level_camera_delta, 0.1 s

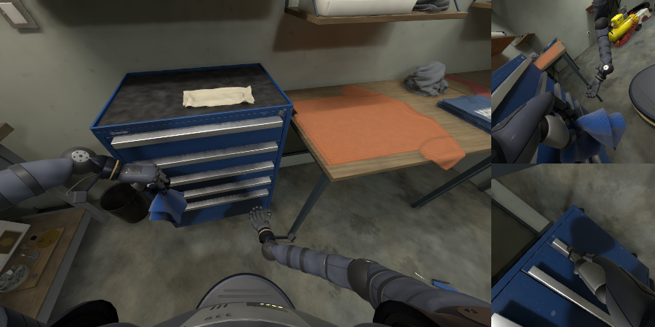R 69 740 383, -19 -30 94, -6 95 29, 0, tips 64 96 80, 23 81 105, 4 85 111, -13 78 106, -31 69 91. L -293 487 298, 15 99 3, -96 15 -22, 8, tips 16 -36 124, 22 -59 126, 4 -59 125, -13 -52 122, -28 -53 109. Base. Head 0 49. Camera 1278, 0 75 66, 100 0 0

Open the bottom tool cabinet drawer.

R500522500500500500500t500500500i500500500m500500501r500500500l500500500 L500521500500500500492t501479492i499513495m500507497r500500500l500500500 B500500500 E500500
